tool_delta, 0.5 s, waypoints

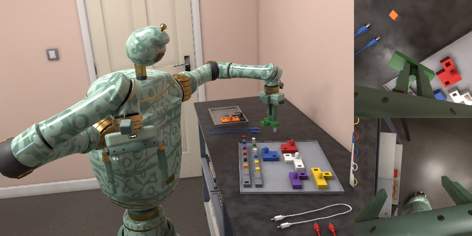R -123 402 733, 10 95 -29, -94 -1 -35, 110. L 387 589 1579, 1 100 -1, 56 -1 -83, 15. Base. Camera 702, -3 33 94, 100 9 0

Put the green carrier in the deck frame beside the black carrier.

R500500500 L533298498500500431485 B500500500
